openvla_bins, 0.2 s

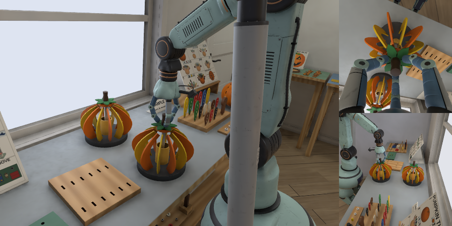R -17 25 867, -8 91 40, -75 21 -63, 35, tips 0 -26 146, 22 13 146, -22 13 146. Base. Camera 564, 8 -91 -40

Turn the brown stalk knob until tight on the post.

128 128 128 128 124 126 64 128 128 128 128 128 128 128 128 128 128 128 128
